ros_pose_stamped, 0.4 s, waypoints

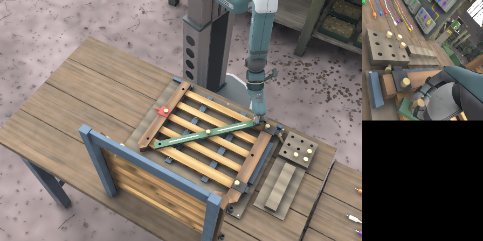R 458 -325 81, 0 -1 -100, 76 -65 1, 9, tips 16 36 123, 24 60 125, 6 61 125. Base. Camera 846 -1114 1397, -38 37 -85, 70 72 0
pose: {position: {x: 0.4577, y: -0.3246, z: 0.0815}, orientation: {x: 0.907, y: 0.420, z: -0.002, w: 0.006}}
gripper: {position: 0.0095}
thumb: {thumb_x: 0.0157, thumb_y: 0.0357, thumb_z: 0.1232}
index: {index_x: 0.0239, index_y: 0.0598, index_z: 0.1248}
middle: {middle_x: 0.0061, middle_y: 0.0607, middle_z: 0.1248}
base: {forward: 0.0000, left: 0.0000, turn_left: 0.000}

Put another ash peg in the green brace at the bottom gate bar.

pose: {position: {x: 0.4571, y: -0.3241, z: 0.0805}, orientation: {x: 0.907, y: 0.420, z: -0.002, w: 0.005}}
gripper: {position: 0.0080}
thumb: {thumb_x: 0.0157, thumb_y: 0.0352, thumb_z: 0.1233}
index: {index_x: 0.0239, index_y: 0.0604, index_z: 0.1248}
middle: {middle_x: 0.0061, middle_y: 0.0613, middle_z: 0.1248}
base: {forward: 0.0001, left: 0.0000, turn_left: 0.000}
